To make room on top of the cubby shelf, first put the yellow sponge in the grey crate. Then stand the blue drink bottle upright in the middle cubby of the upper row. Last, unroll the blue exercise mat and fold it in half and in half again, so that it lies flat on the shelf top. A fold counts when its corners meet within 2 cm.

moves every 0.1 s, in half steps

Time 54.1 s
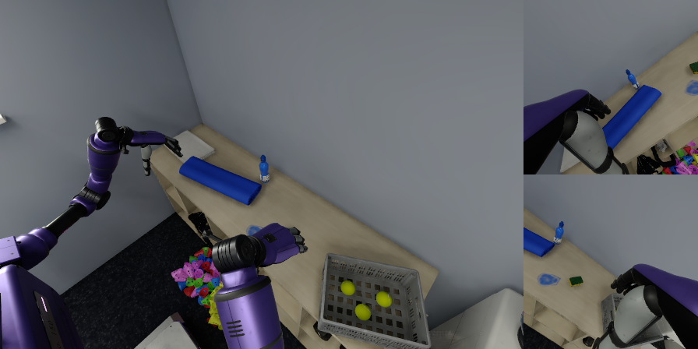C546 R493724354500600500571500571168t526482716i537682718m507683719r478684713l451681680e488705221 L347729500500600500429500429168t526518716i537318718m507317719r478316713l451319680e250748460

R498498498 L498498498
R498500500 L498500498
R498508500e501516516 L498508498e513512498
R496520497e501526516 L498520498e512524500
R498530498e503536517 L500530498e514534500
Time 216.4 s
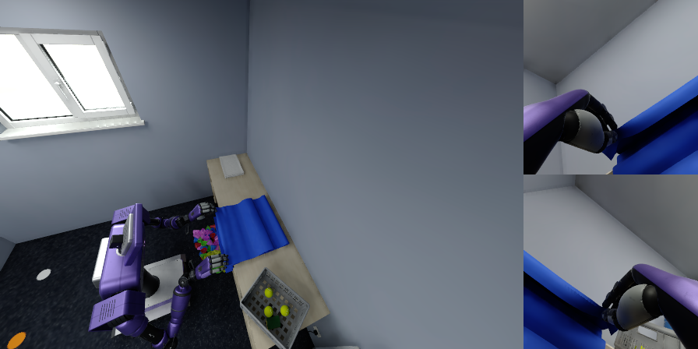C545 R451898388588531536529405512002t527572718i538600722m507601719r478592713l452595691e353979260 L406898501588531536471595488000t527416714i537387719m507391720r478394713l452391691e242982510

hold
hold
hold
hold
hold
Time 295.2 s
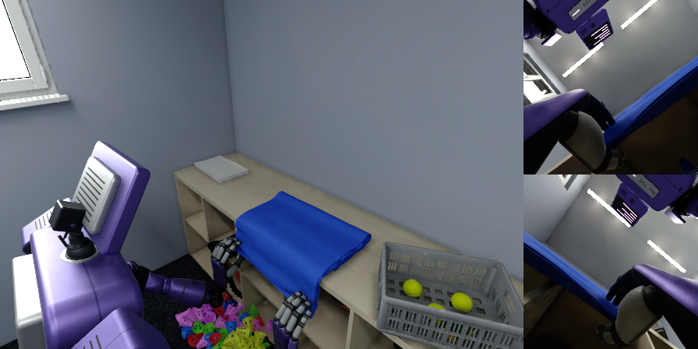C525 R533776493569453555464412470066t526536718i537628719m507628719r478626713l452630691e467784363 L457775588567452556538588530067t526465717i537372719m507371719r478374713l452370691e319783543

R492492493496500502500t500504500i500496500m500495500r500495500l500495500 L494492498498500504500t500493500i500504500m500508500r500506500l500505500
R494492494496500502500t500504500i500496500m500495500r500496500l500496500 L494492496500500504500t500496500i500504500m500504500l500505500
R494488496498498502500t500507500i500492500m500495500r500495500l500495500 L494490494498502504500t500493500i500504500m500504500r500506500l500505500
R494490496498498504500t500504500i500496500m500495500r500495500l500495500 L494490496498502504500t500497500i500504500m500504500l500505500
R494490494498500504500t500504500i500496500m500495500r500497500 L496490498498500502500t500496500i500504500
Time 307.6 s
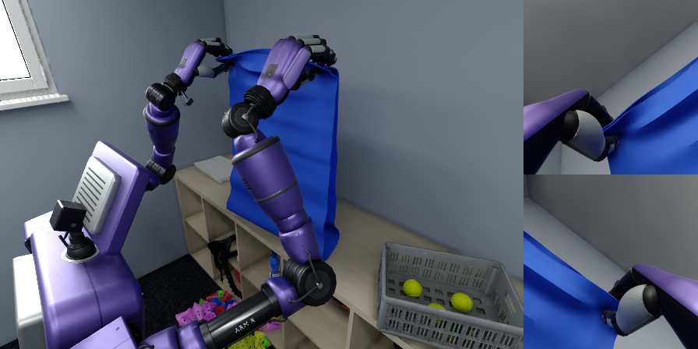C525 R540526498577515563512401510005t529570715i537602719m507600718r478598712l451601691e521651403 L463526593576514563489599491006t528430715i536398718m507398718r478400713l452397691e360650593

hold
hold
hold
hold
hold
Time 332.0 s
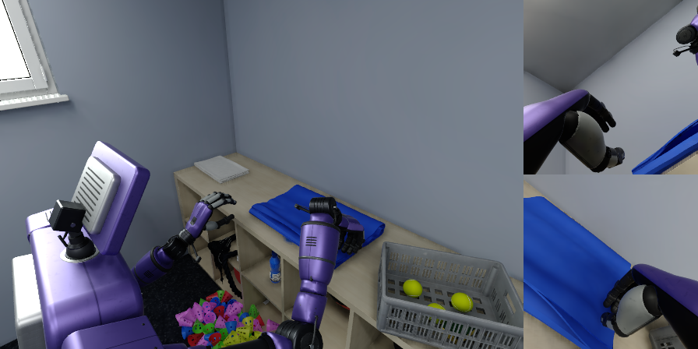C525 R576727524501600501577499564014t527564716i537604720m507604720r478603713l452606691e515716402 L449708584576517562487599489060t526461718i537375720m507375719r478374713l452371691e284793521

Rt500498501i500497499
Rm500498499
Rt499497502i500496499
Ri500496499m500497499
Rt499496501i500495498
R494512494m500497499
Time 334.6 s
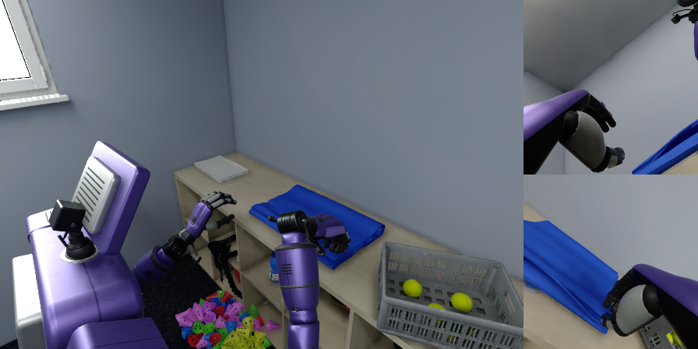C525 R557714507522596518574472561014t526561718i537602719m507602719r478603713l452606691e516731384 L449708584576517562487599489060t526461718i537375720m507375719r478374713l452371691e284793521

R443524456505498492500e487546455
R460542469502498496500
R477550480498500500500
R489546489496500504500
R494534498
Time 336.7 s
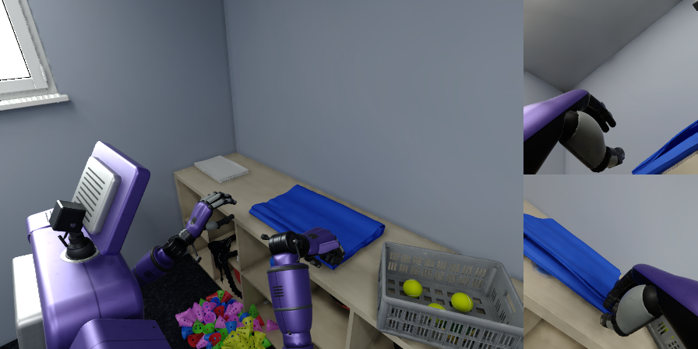C525 R554727505526594521573467560014t526561718i537602719m507602719r478603713l452606691e511743373 L449708584576517562487599489060t526461718i537375720m507375719r478374713l452371691e284793521

R502496502
R496498496
R487496491t500497500i500504500m501504500r500504500l500504500
R477490482t500493499i500508500m501510499r500508500l500508500
R470482476500500498500t500497500i500503500m500504500r500503500l500503500
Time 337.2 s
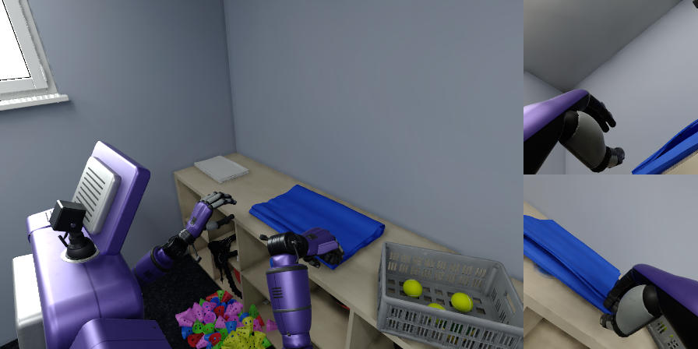C525 R552726504526594522573466560021t526559718i537605719m507606719r478607713l452610691e511744372 L449708584576517562487599489060t526461718i537375720m507375719r478374713l452371691e284793521

R464468469502500494500t500491500i500509500m500508500r500508500l500508500e503500488
R458454467505500492500t500485500i500515500m500514500r500515500l500515500e505496488
R454444465507500492500t500483500i500517500m500516500l500516500
R454440465505500492500r500511500l500511500
R454442463505500492500r500504500l500504500
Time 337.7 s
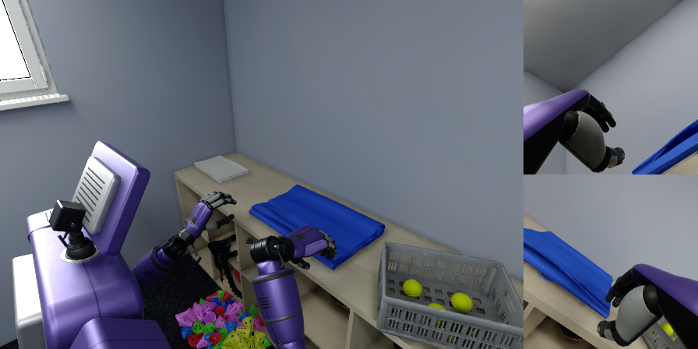C525 R542713495534590528570456557058t526540718i537624719m507624719r478624713l452628691e512744368 L449708584576517562487599489060t526461718i537375720m507375719r478374713l452371691e284793521

R458444465504500494500
R466454474502500496500
R477468484500498498500
R489486491
R496494496496500502500
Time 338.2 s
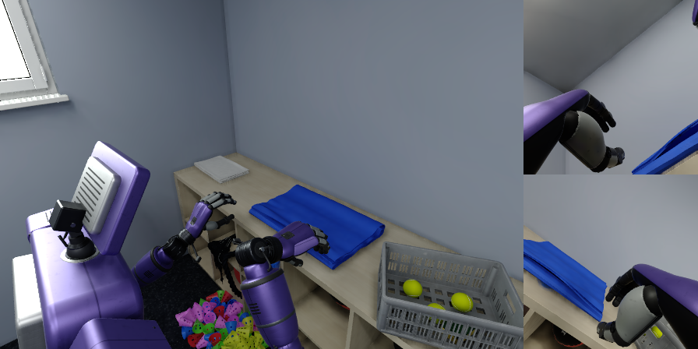C525 R534703489539586532567450555060t526539718i537625719m507625719r478626713l452630691e513743367 L449708584576517562487599489060t526461718i537375720m507375719r478374713l452371691e284793521

hold
hold
R506506504498500502500t500506500i500496500m500496500r500496500l500496500
R515516511496500506500t500514500i500489500m500488500r500488500l500489500
R527532520493500510500i500489500m500488500r500488500l500488500
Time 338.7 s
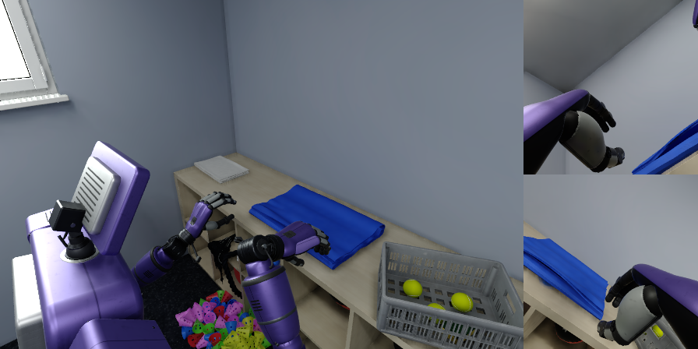C525 R536705491537588529568453556049t526545718i537620719m507620719r478621713l452625691e513742369 L449708584576517562487599489060t526461718i537375720m507375719r478374713l452371691e284793521

R534540524491500511500t500512500i500488500m500488500r500488500l500488500e498500506
R536544527491500511500t500510500i500488500m500488500r500488500l500488500
R536542529491500511500t500502499i500499500m500499500r500495500l500494500
R534542526493500510500t501511497i499495499m500497499r500495500l500495500
R532538524495500508500t500501500i500499500m500499500
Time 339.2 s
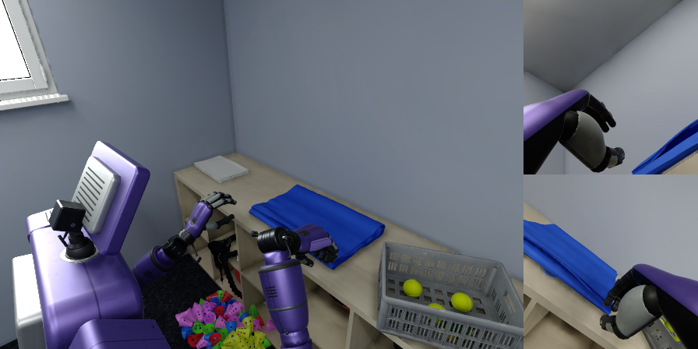C525 R545718498525595519573469560023t527559717i537608719m507608719r478606713l452609691e513740373 L449708584576517563487599489060t526461718i537375720m507375719r478374713l452371691e284793521

R525532518498500506500t501509498i500492499m500495499
R519526515498500504500t501515495i500490497m500494498
R515522513t500499500i499500500m499500500
R513518511500502500500t500502500i500499500m500499500
R511512511t499489504i500504502m500501501
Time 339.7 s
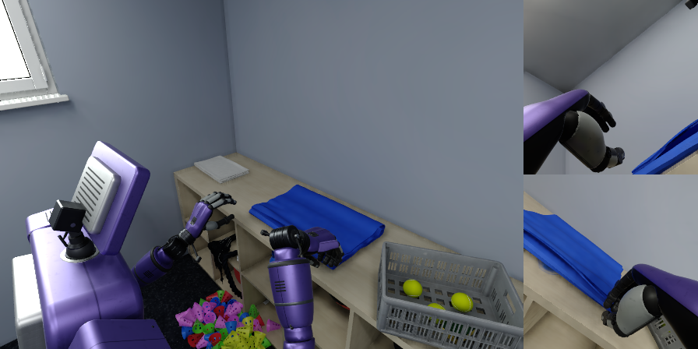C525 R551726502520597515575475562007t527568715i536601718m507603718r478604713l452608691e512740376 L449708584576517562487599489060t526461718i537375720m507375719r478374713l452371691e284793521

R513504511t500498501i501500500
R511498509502500498500t499494502i500503501m500502501
R511496509i500501501m500500501
R511496511
R513498511
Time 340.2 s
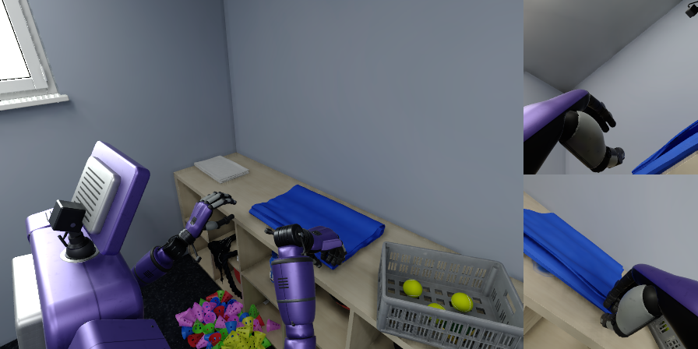C525 R555727505519597515575476561016t526561718i537603720m507603719r478604713l452608691e512739378 L449708584576517562487599489060t526461718i537375720m507375719r478374713l452371691e284793521

R513498509
R511498509
R508496507
R506496504
hold
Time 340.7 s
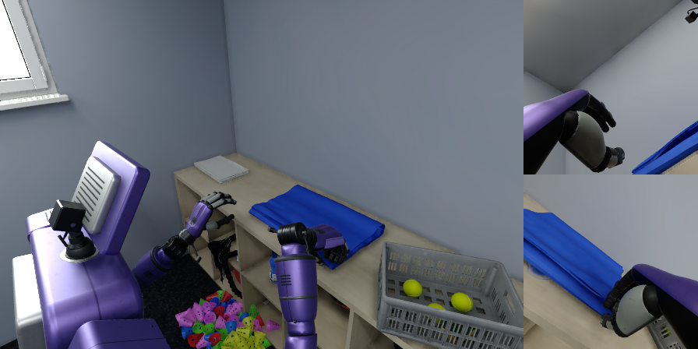C525 R558727507519597515575475561015t526561718i537602720m507603719r478604713l452608691e513738379 L449708584576517562487599489060t526461718i537375720m507375719r478374713l452371691e284793521

hold
Ri500501499
hold
hold
R494498498
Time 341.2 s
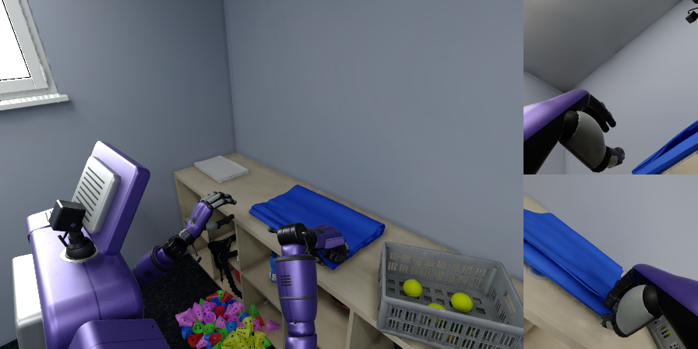C525 R558727508520597516575475561016t526561718i537603719m507603719r478604713l452608691e513738379 L449708584576517562487599489060t526461718i537375720m507375719r478374713l452371691e284793521

R490498493i501501501
R487498489
R483498487502500498500
R481498485
R479498483e501506490
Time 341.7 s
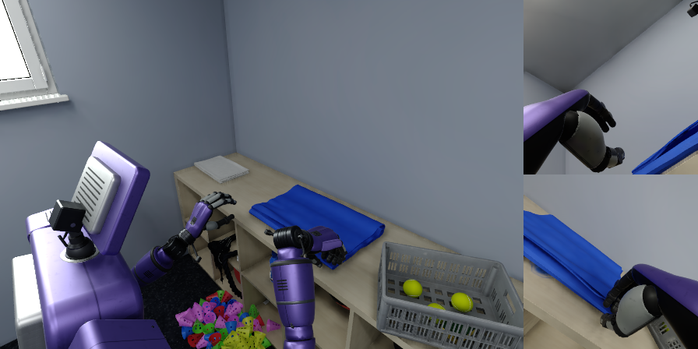C525 R555727505521596517575473561016t526561718i538604719m507603719r478604713l452608691e512741376 L449708584576517562487599489060t526461718i537375720m507375719r478374713l452371691e284793521

R477492482500498498500i499499500
R473486478502498496500t500496500i499503500m500504500r500504500l500504500
R466474474507500492500t500487500i499512500m500513500r500513500l500512500
R460464469507500490500t500480500i500518500m500515499r500518500l500519500
R456452467507500490500t500483500i500517500m500517500
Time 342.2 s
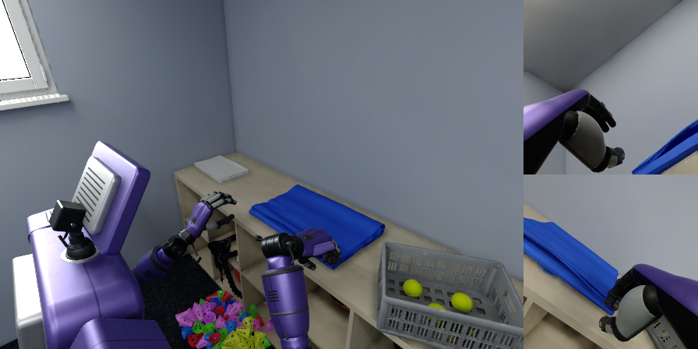C525 R547722499528593523572464559040t526549718i536615719m507614719r478616713l452620691e511744370 L449708584576517562487599489060t526461718i537375720m507375719r478374713l452371691e284793521

R452440465507500490500t500490500r500510500l500510500
R450434465507500490500
R452434467507500490500
R462448473503500492500e510486501
R475464480500500496500
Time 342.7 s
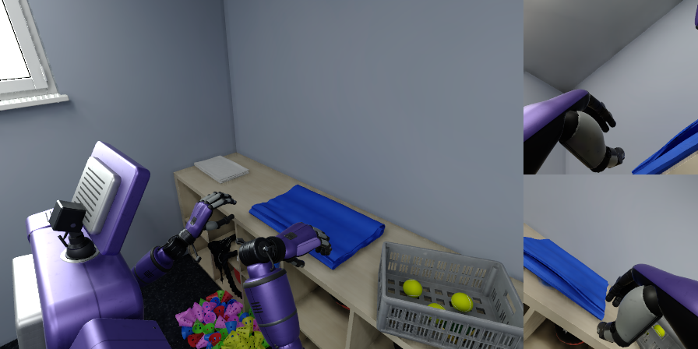C525 R536705490538587531568450555060t526539718i537625719m507625719r478626713l452629691e512743367 L449708584576517562487599489060t526461718i537375720m507375719r478374713l452371691e284793521

R489482491
R494492498498498502500
hold
hold
hold
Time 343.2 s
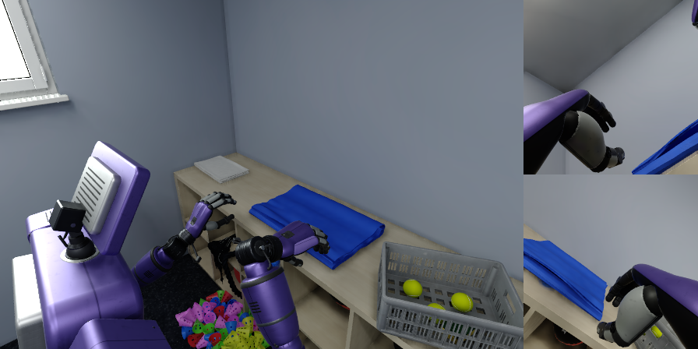C525 R534703489538587531567450555060t526539718i537625719m507625719r478626713l452629691e513741368 L449708584576517562487599489060t526461718i537375720m507375719r478374713l452371691e284793521

hold
R515502511496500504500t500510500i500491500m500491500r500491500l500492500
R534506526493500510500t500513500i500488500m500488500r500488500l500489500
R557514548487500515500t500513500i500488500m500487500r500488500l500489500
R574516561485500519500t500511500i500487500m500487500r500488500l500488500
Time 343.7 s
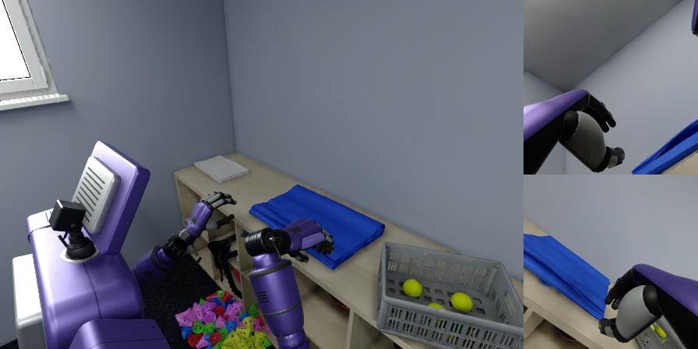C525 R541706495532591525570459558036t526551718i537613720m507613720r478614713l452619691e515738374 L449708584576517562487599489060t526461718i537375720m507375719r478374713l452371691e284793521

R582516568485500521500t500510500i500489500m500489500r500489500l500488500
R584516566487500519500t500504500i500494500m500494500r500494500l500494500
R584518566489502517500t500504500i500497500m500497500r500496500l500496500e506450559
R582520564491502515500t500501499i500498499m500499499
R570526555493502510500t501505498i500496499m500498499
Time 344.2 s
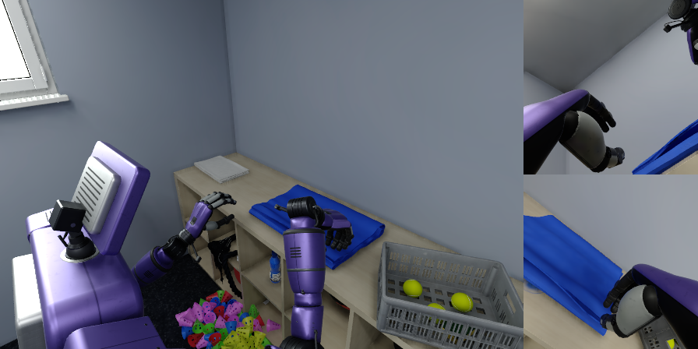C525 R562712512508600506576491564016t526560718i537603720m507603719r478604713l452608692e517719394 L449708584576517563487599489060t526461718i537375720m507375719r478374713l452371691e284793520

R555534544498502506500t500501500i500499500m500499500
R540542533500504502500t500503500i500498500m500499500
R530546524500504500500t500506499i500497499m500498499
R521540513502502496500t500500501i500501500m500501500
R512530507504502496500
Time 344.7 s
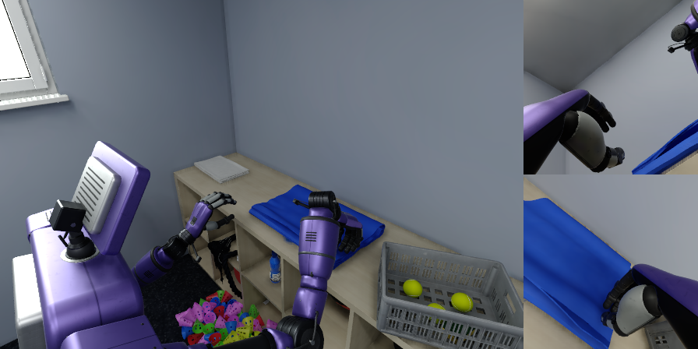C525 R573723521497600497577504564008t527565717i537599719m507601718r478603713l452607692e516713403 L449708585576517563487599489060t526461718i537375720m507375719r478374713l452371691e284793521

R504524502
R498520500
R498516498
R498510498t500500499
R502508502
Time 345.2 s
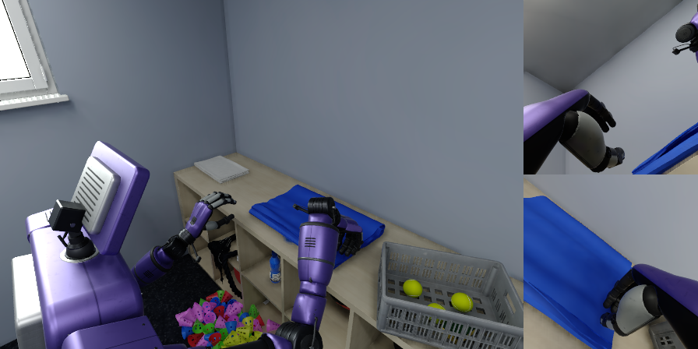C525 R573727521499600500577501563014t526561718i537602719m507602719r478603713l452607692e515717401 L449708584576517562487599489060t526461718i537375720m507375719r478374713l452371691e284793521

R504508504
R508508507
R510506507i500502501
R511506509t500504499m500502501
R511508509i501503501
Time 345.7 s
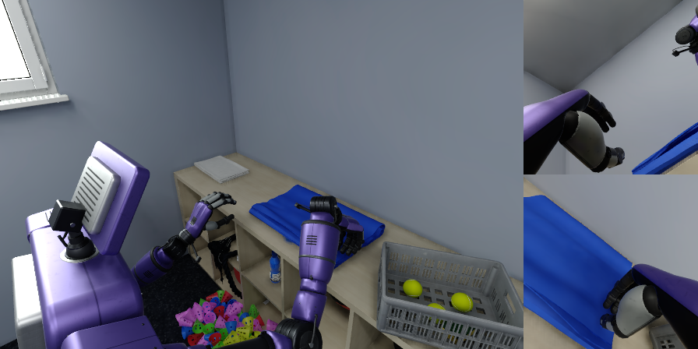C525 R575727523499600499577502563015t526559718i536600719m507601718r478603713l452607692e515715403 L449708584576517562487599489060t526461718i537375720m507375719r478374713l452371691e284793520

R512506507t500505499i501504501
R508506505t501506499m500503502
R506506502i500505501
Rt501506499
R502508500i500505501
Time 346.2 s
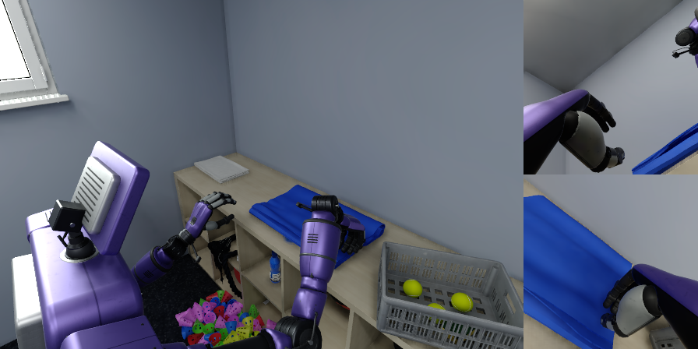C525 R577727524499600499577502563014t525561718i537601719m507601719r478603713l452607692e515714404 L449708584576517562487599489060t526461718i537375720m507375719r478374713l452371691e284793521

Rm500504502
Rt502505500
Ri500503502
R502506500t502506499
R502502500
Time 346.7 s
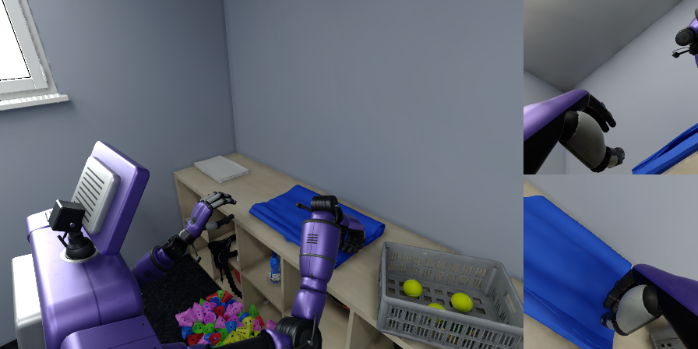C525 R577727524499600499577501563014t526561718i537602720m507602719r478603713l452607692e515714404 L449708584576517562487599489060t526461718i537375720m507375719r478374713l452371691e284793521

R502498500t502505498m499504501
R500486500i500503500
R498474498i500502500
R496462496t501499500m501500500
R492458493502500496500t500493501i500504500m501502499r500504500l500504500
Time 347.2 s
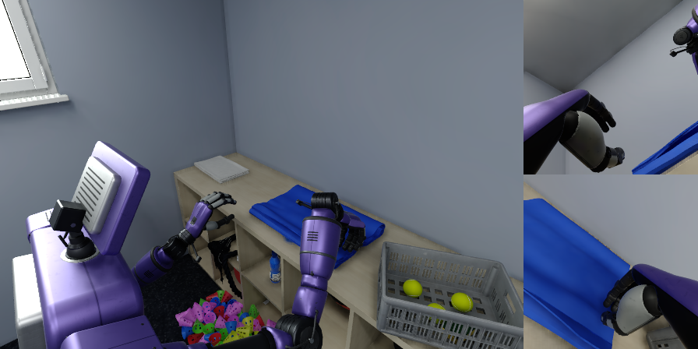C525 R577723524499600500578501563013t527566717i537605720m507605720r478603713l452607692e515712405 L449708584576517562487599489060t526461718i537375720m507375719r478374713l452371691e284793521

R481456485504500494500t499484501i500511499m500509499r500512500l500512500
R468452474507500490500t499477501i500517499m500515499r500518500l501514500
R456446463509500487500t499480500i500516499m500517500r500518500l501515500
R445446458511498487500i500510500l500512499e506526464 L498498498
R439456452511498487500t500495500e505530458
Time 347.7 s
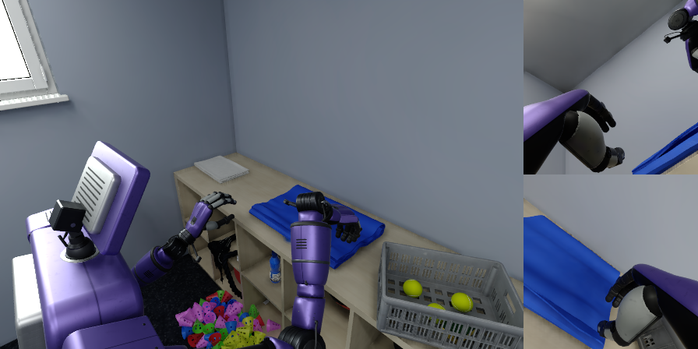C525 R568709517512599510577484562057t526540717i537624719m507624719r478625713l452626691e517718396 L449708584576517562487599489060t526461718i537375720m507375719r478374713l452371691e284793521

R434468445509498489500
R428480443507498490500
R424488441507498490500
R424492439507500488500
R424492439507500488500
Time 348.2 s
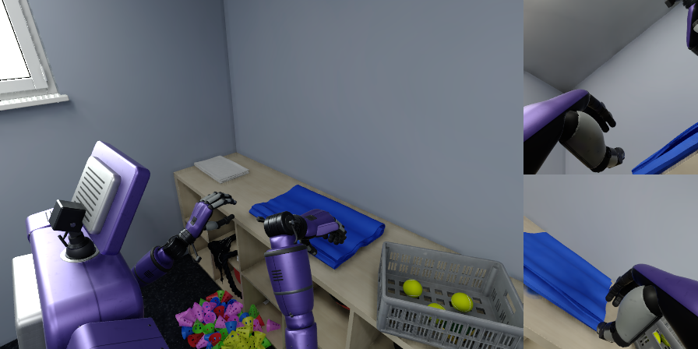C525 R550702502529592524572462558060t526539718i537625719m507625719r478626713l452630691e516732379 L449708584576517562487599489060t526461718i537375720m507375719r478374713l452371691e284793521

R426492441507498490500e493532457
R432494445505498492500e495526462
R449498458500498494500
R466498476498498498500
R485500489
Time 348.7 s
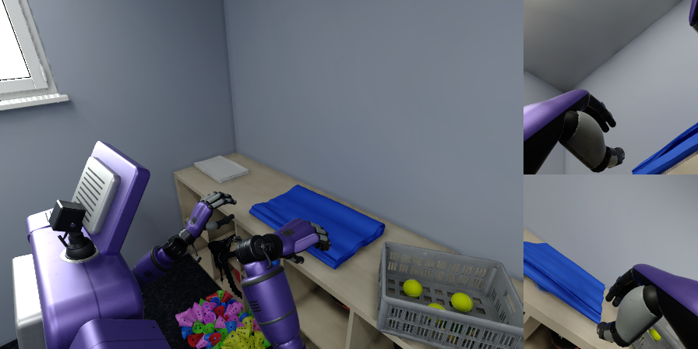C525 R535700490540585533566448554060t526539718i537625719m507625719r478626713l452630691e514741368 L449708584576517562487599489060t526461718i537375720m507375719r478374713l452371691e284793521

hold
hold
hold
R506506504498500504500t500506500i500496500m500495500r500495500l500495500
R515518511496500506500t500514500i500488500m500488500r500487500l500487500
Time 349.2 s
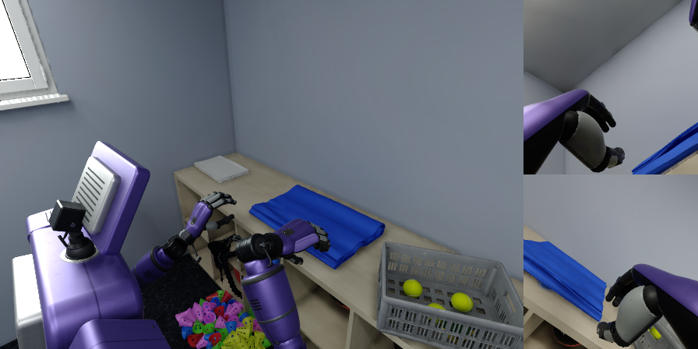C525 R535701490538587531567451555058t526540718i537624719m507624719r478625713l452629691e514740369 L449708584576517562487599489060t526461718i537375720m507375719r478374713l452371691e284793521

R529534520491500509500t500513500i500488500m500488500l500487500
R538542527491500511500t500512500i500488500m500487500r500487500l500488500
R540544529491500511500t500510500i500488500m500489500r500494500l500489500
R540544527493500510500t500502499i500498499m500499499r500494500l500494500
R538542527495502510500t501511497i500493498m500497498r500495500l500496500
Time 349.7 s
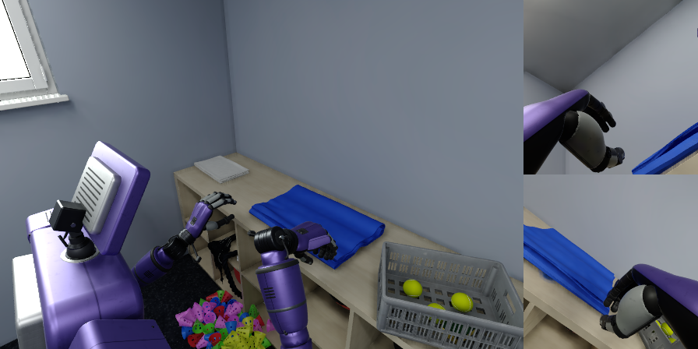C525 R544713496527594522572465560022t526558718i537606719m507606719r478608713l452609691e514739373 L449708584576517563487599489060t526461718i537375720m507375719r478374713l452371691e284793521

R536540525495502508500t500500499i500499500m500499500
R529536522496500506500t501509498i500493499m500495500
R521532517498500504500t501515496i499491498m500494499e496504504
R517526513498500502500t502522493i499488496m500494497
R515522511500500502500t499492503i500503502m500501501
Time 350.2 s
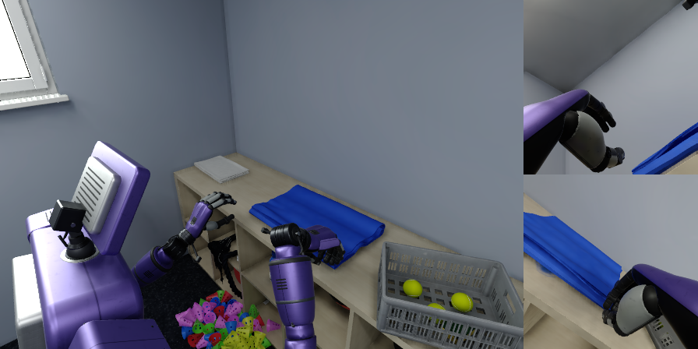C525 R551723502519597515575475562001t528572713i536597717m507601718r478604713l452608691e514738376 L449708584576517562487599489060t526461718i537375720m507375719r478374713l452371691e284793521

R513516513t499490504i500505502m500501502
R515508511500502500500t499488504i500505502m500502502
R513502511t499495502i500503501m500501501
R513496511m500501500
R513498511
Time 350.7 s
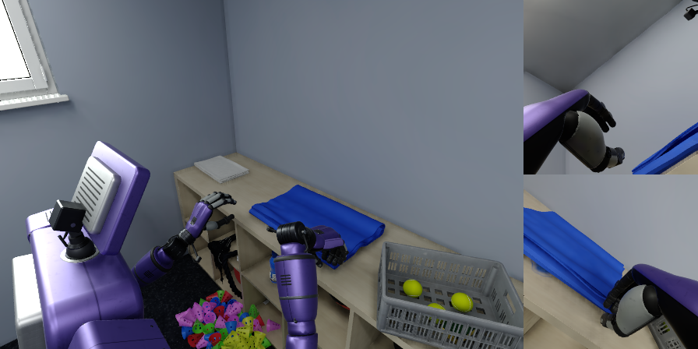C525 R556727505517598513575478562015t526561718i536603719m507602719r478604713l452608691e514737379 L449708584576517562487599489060t526461718i537375720m507375719r478374713l452371691e284793521

R515496511
R515498511
R513498511i501500500
R509498509
R506498506
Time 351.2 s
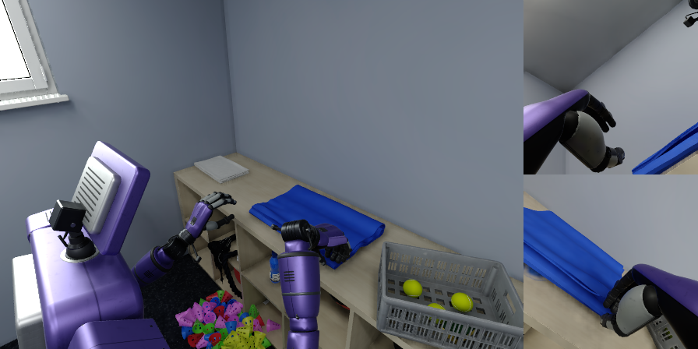C525 R560727509517598513575478562016t526560718i537602719m507603719r478604713l452608691e514736381 L449708584576517562487599489060t526461718i537375720m507375719r478374713l452371691e284793521

R498496500
R490496493502500498500i500501500
R485498487
R481498483502500498500
R479498483502500498500
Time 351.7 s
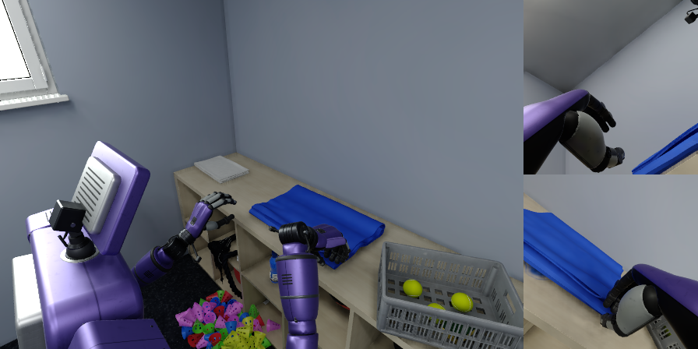C525 R558726507519597515575476561016t526561718i537603719m507603719r478604713l452608691e513738379 L449708584576517562487599489060t526461718i537375720m507375719r478374713l452371691e284793521

R477496482502500498500
R471490480502500496500
R466482476502500494500t500497500i500503500m500504500r500504500l500503500
R460470471505500492500t500488500i500512500m500512500r500512500l500512500
R456460469507500490500t500480500i500518500m500520500r500518500l501516501e501506478
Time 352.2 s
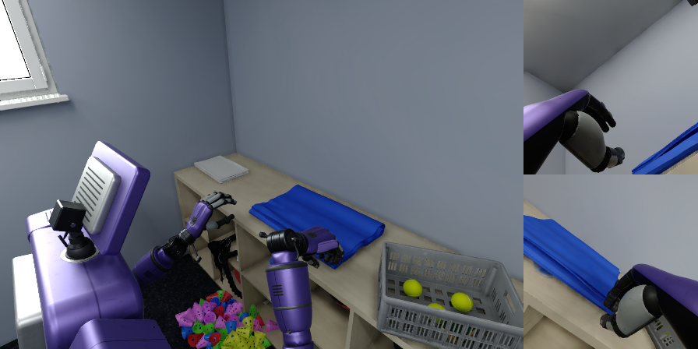C525 R550723501525595521573468560025t526557718i537607719m507608719r478609713l452612691e512742373 L449708584576517562487599489060t526461718i537375720m507375719r478374713l452371691e284793521

R452448465507500488500t500482499i500518500m500517500r500517500l500517500
R450436463507500490500m500510500
R448428462507498490500
R450432463505498490500
R460444471504500494500
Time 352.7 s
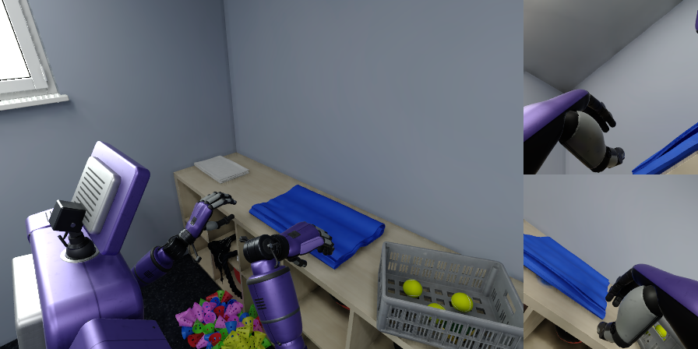C525 R538706492537588530568452556060t526539717i537625719m507625719r478626713l452629691e513742368 L449708584576517562487599489060t526461718i537375720m507375719r478374713l452371691e284793520

R473460480502500496500
R487480491
hold
R498498500
hold
